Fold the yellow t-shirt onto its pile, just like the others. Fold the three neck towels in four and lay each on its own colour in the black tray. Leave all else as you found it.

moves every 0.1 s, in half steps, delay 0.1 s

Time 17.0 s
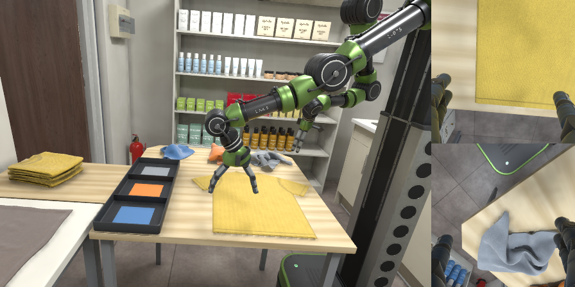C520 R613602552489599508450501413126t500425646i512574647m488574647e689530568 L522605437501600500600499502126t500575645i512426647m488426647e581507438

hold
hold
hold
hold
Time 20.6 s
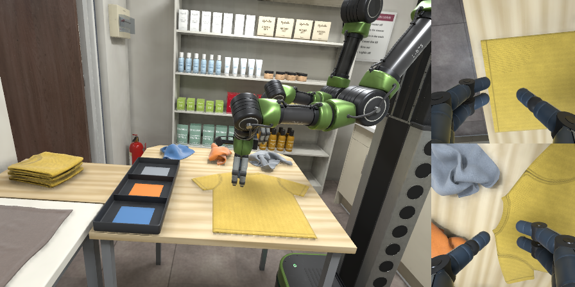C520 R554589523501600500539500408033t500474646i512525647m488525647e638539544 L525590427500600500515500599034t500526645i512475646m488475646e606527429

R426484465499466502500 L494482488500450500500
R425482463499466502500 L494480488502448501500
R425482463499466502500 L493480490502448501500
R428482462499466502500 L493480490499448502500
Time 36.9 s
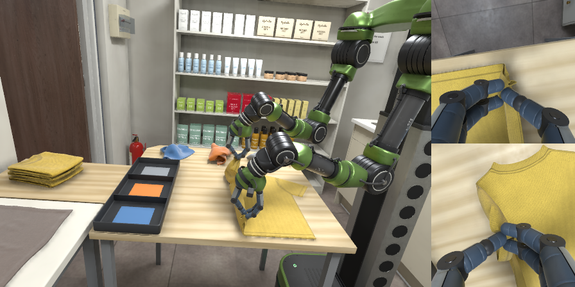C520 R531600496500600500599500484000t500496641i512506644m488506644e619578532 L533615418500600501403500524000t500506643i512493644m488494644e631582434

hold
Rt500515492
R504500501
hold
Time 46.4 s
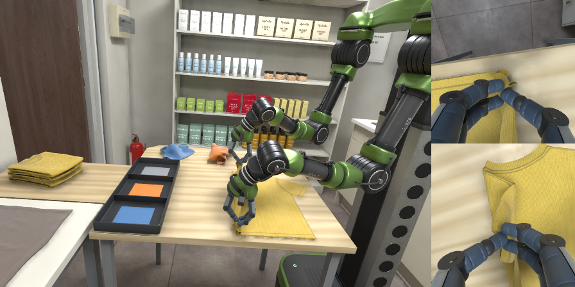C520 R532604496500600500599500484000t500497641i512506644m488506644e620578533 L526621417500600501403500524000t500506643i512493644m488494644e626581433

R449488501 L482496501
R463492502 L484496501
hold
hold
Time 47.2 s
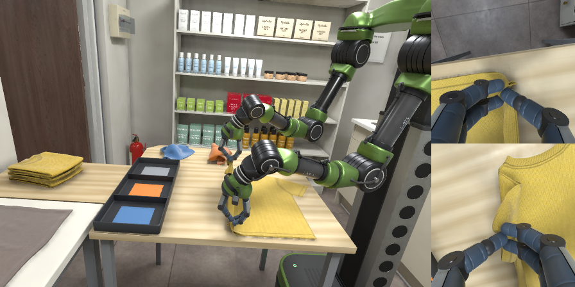C520 R523603496500600500599500484000t500497641i512506644m488506644e613575530 L523621417500600501403500524000t500506643i512493644m488494644e623580432

hold
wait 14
R503508502 L503500502
R508518503 L506504502
R510526507 L508506503
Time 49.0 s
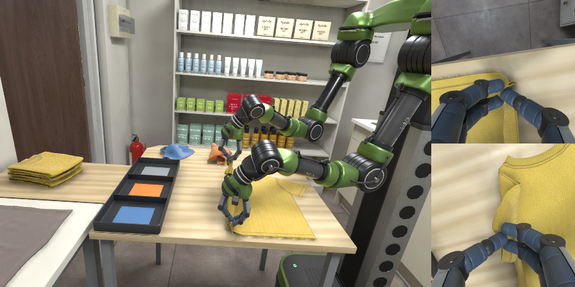C520 R522603496500600500599500484000t500497641i512506644m488506644e613575530 L523621417500600501403500524000t500506643i512493644m488494644e623580432

R508530509 L508506503
R508530509 L508506503
R511530509 L509506502
R522528507 L509506502
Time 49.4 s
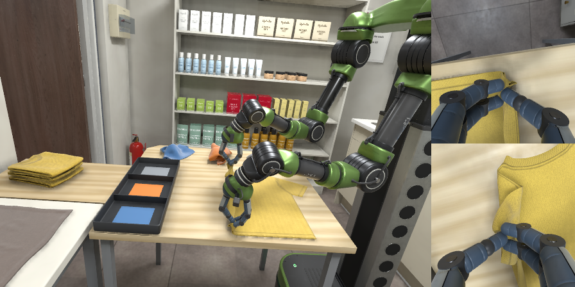C520 R524608497500600500599500484000t500497641i512506644m488506644e615576532 L524622417500600501403500524000t500506643i512493644m488494644e624580433

R534528506 L512504501
R542528505 L514502501
R545526504 L517502501
R546526503 L516504499
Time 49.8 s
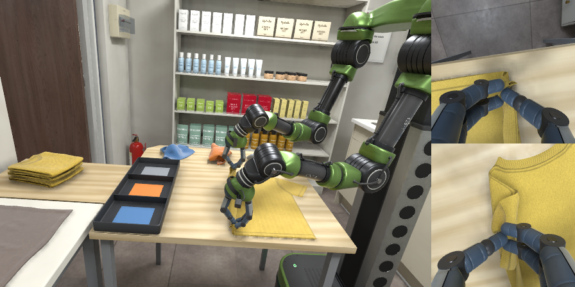C520 R528612497500600500599500484000t500497641i512506644m488506644e619578533 L525623417500600501403500524000t500506643i512493644m488494644e625581433

R544528501 L516506499
R549530502 L514506501
R550528501 L514504501
R553526500 L516504502
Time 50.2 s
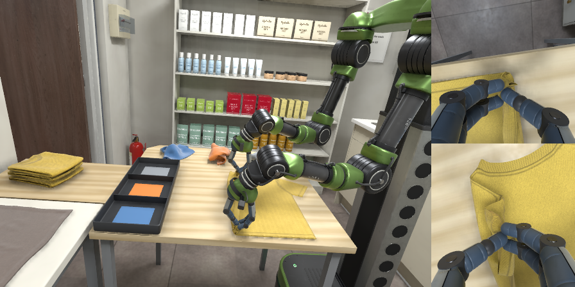C520 R535617498500600500599500484000t500497641i512506644m488506644e625580536 L527624417500600501403500524000t500506643i512493644m488494644e627581433

R553524500 L517502501
R553524500 L517504501
R552526497 L517504501
R547522498 L516504502
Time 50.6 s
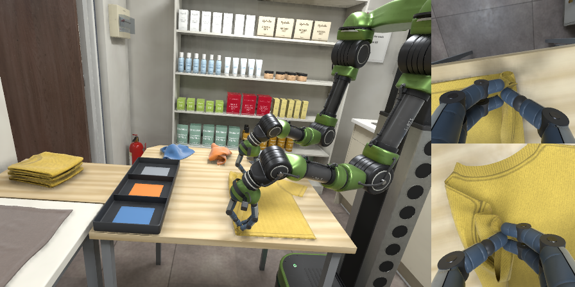C520 R543621497500600500599500484000t500497641i512506644m488506644e632582539 L530625417500600501403500524000t500506643i512493644m488494644e629582434

R543520500 L516504502
R538518499 L516506502
R535514497 L515506504
R526510500
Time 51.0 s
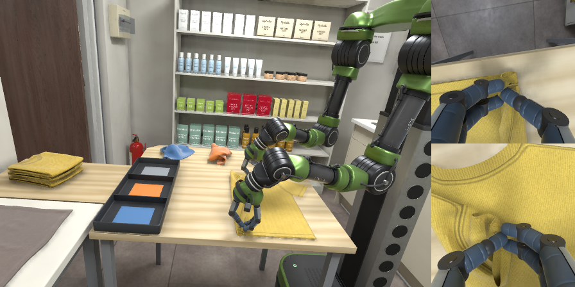C520 R549624497500600500599500484000t500497641i512506644m488506644e637584541 L532626417500600501403500524000t500506643i512493644m488494644e632582434

L506500502
R507502500
hold
hold
hold
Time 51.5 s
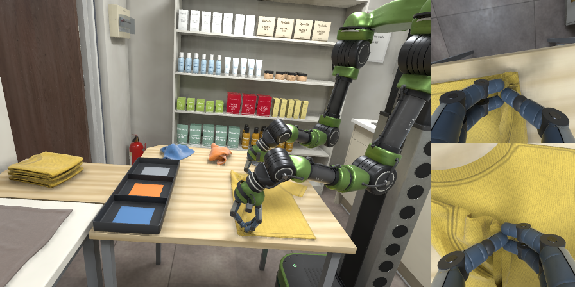C520 R552625497500600500599500484000t500497641i512506644m488505644e639584542 L533626417500600501403500524000t500506643i512493644m488494644e633583435

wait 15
R507498500
R514498498
R517498498
R518500496
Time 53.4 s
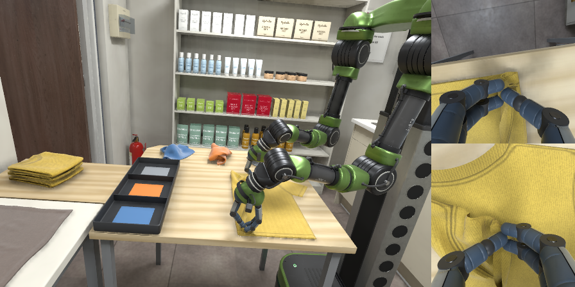C520 R553625497500600500599500484000t500497641i512506644m488505644e640584543 L533626417500600501403500524000t500506643i512493644m488494644e633583435

R518500496
R518500496
R514498498
hold
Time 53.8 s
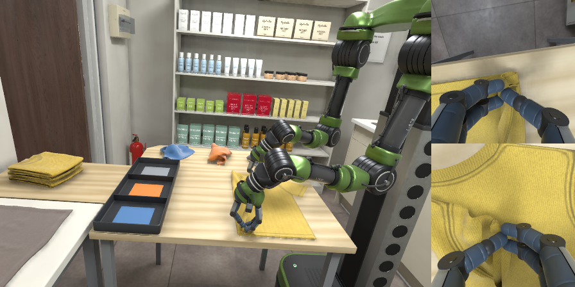C520 R555625496500600500599500484000t500497641i512506644m488505644e641584543 L533626417500600501403500524000t500506643i512493644m488494644e633583435

hold
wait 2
R503500500 L504498501
R506498499t500508496i500492496m500492496 L507498500t500488493i500509496m500508496
Rt500495501i500503500m500504500 L512498501t500502499i500497500m500496500
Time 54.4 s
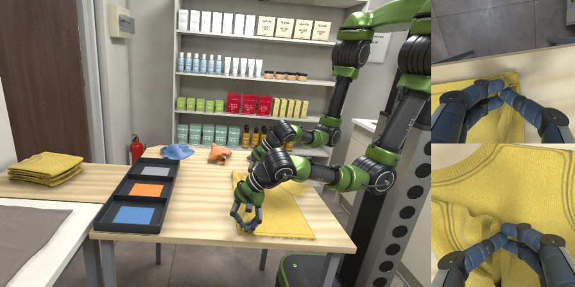C520 R556625496500600500599500484000t500497641i512506644m488505644e642584544 L533626417500600501403500524000t500506643i512493644m488494644e633583435

R507496500t500484504i500513502m500513502 L513496500t500513502i500488502m500487502
R510492500t500482505i500514502m500515502 L517494501t500516503i500487502m500486503
R514490501 L518492499i500489502m500489502
R517488501t500494501m500505501 L520490500t500506501i500495501m500495501
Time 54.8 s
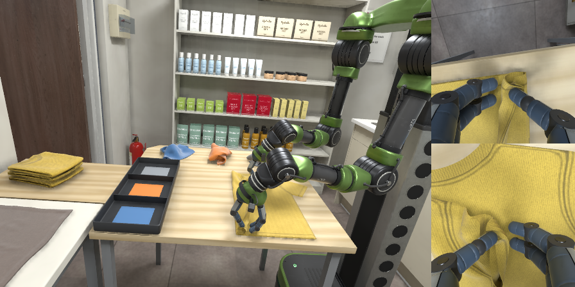C520 R557625495500600500599500484018t500482645i512517646m488517646e642584544 L535626417500600501403500524018t500518645i512483646m488483646e634583435

R519486502t500499500 L522488501t500501500
R529478502 L525480504
R538468504 L529472505
R546458503 L532466504
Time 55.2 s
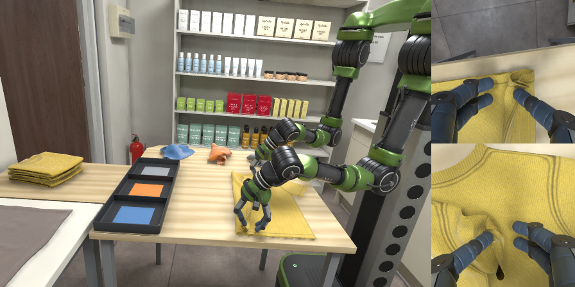C520 R560622496500600500599500484024t500479645i512520647m488520647e644584545 L538624417500600501403500524024t500521645i512480647m488480647e637583435

R546454503 L533464503
R546454503 L533462503
R542456502 L530466503
R532468502 L523474503
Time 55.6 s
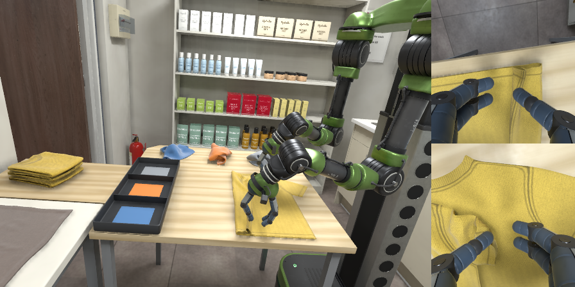C520 R567615496499600500599501484024t500479645i512520647m488520647e647585547 L543619418500600500403500524024t500521645i512480647m488480647e640584436

hold
R509492502
hold
hold
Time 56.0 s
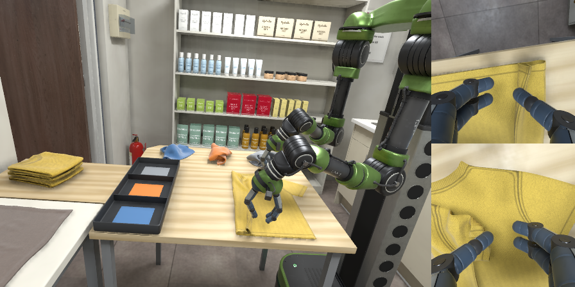C520 R570612496500600500599500484024t500479645i512520647m488520647e648585548 L545616418500600501403500524024t500521645i512480647m488480647e642584437

hold
R524500501500490500500t500499500m500501500 L533498500500498500500t500501500i500499500m500499500
R550502501500480500500 L564498499500496500500
R572506502500470500500 L591500500
R580508504500466500500 L601500500499494502500
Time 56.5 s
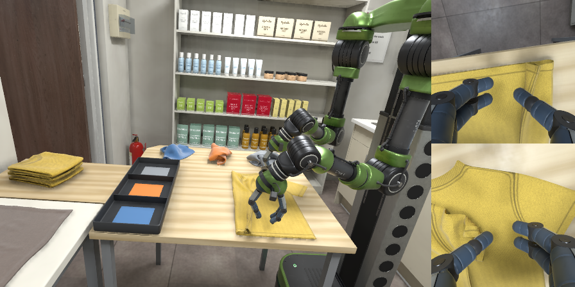C520 R574613496500600500599500490025t500478645i512520647m488521647e650585550 L550616418500600501403500523026t500522645i512479647m488479647e645584437

R584508506500464500500 L606500501499494502500
R584510506498466499500 L607502502498494499500
R583512503498466499500 L608502500498494499500
R582514502498468499500 L604502502498494499500
